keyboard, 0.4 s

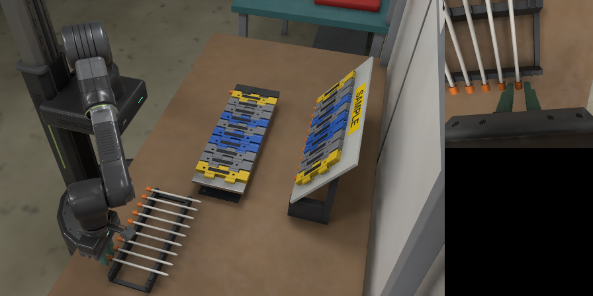R -296 968 603, 0 100 0, -30 0 -95, 19. Base. Camera 1009, -1 70 71, 100 1 0

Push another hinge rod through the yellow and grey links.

> r6 w2 x19
